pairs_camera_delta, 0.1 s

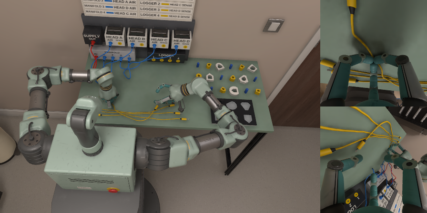R -3 -44 1319, -79 23 57, -60 -51 -62, 59, tips 0 -38 147, 32 19 146, -32 19 146. L -277 -20 1386, -5 53 84, 77 -52 37, 2, tips 0 9 134, 8 -4 134, -8 -4 134. Base. Camera 2035, 5 -53 -85

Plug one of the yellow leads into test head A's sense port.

R: position x=+0 y=+0 z=+0 grip=+1 thumb thumb_x=+0 thumb_y=+0 thumb_z=+0 index index_x=+0 index_y=+0 index_z=+0 middle middle_x=+0 middle_y=+0 middle_z=+0 | L: position x=+1 y=+0 z=+2 rotation rx=-0.1 ry=-0.2 rz=-0.2 grip=-2 thumb thumb_x=+0 thumb_y=-5 thumb_z=-4 index index_x=-7 index_y=+4 index_z=-5 middle middle_x=+6 middle_y=+4 middle_z=-5 | base forward=+0 left=+0 turn_left=+0.0
